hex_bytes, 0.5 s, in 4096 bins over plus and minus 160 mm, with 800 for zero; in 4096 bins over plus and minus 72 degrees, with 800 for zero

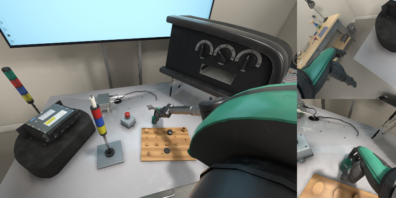R 44 691 647, -31 95 0, 3 1 100, 19, tips 17 24 106, 17 71 107, 6 44 66, -10 40 59, -21 40 53. L -506 469 58, 1 100 -1, 97 -1 -23, 96, tips 15 12 123, 21 -106 124, 4 -106 125, -13 -107 122, -28 -104 102. Base. Head -42 38. Camera 1486, 0 62 79, 100 0 0

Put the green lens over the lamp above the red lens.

9E56FA59280A7FF7DCF5F80080080080080080080080D7FA80380E7F47FA80D7F5800800800800800800000800800800800800800800800800800800800800800800800800800800800
